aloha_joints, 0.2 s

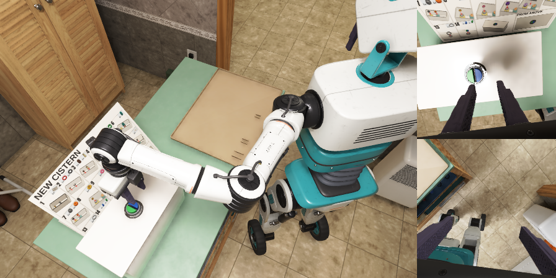R joints 122 48 -84 115 123 -107 73, 335 -191 1179, 0 0 -100, 0 -100 0, 128. L joints 76 141 -71 78 -81 102 -9, -42 713 1092, 0 0 -100, 78 -62 0, 40. Torso joints 397. Base. Camera -397 571 1849, 54 -11 -83, -21 -98 0
[1.327, 2.467, -1.231, 1.369, -1.416, 1.784, -0.149, 0.31, 2.127, 0.836, -1.461, 2.007, 2.151, -1.863, 1.280, 1.00, 0.397, 0.000, 0.000, 0.000]

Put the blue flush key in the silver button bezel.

[1.304, 2.524, -1.172, 1.470, -1.367, 1.827, -0.084, 0.31, 2.127, 0.836, -1.461, 2.007, 2.151, -1.863, 1.280, 1.00, 0.397, 0.000, 0.000, 0.000]
